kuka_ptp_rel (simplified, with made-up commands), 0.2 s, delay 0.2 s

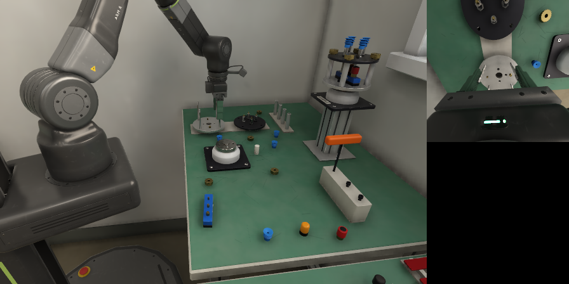R joints -24 45 91 0 44 45, 531 136 889, 0 0 -100, -35 -94 0, 78. Torso joints 490. Base. Camera 119 -612 1259, 40 76 -51, 88 -47 -1

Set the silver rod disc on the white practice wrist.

PTP_REL {A1 1.36, A2 -1.87, A3 0.66, A4 0.00, A5 1.19, A6 -1.36}
GRIP(67.6)
